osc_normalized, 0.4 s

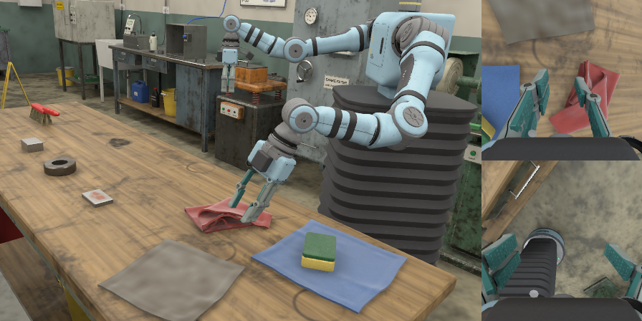R 553 -212 208, 0 0 -100, 0 -100 0, 120. L 467 509 84, 44 5 -90, 71 -63 31, 40. Camera 462 1321 484, 2 -94 -34, -100 -4 5

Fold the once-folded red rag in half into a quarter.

[0.000, 0.000, 0.000, 0.000, 0.000, 0.000, -1.00, -0.110, -0.110, 0.041, -0.182, 0.263, 0.750, 0.34]
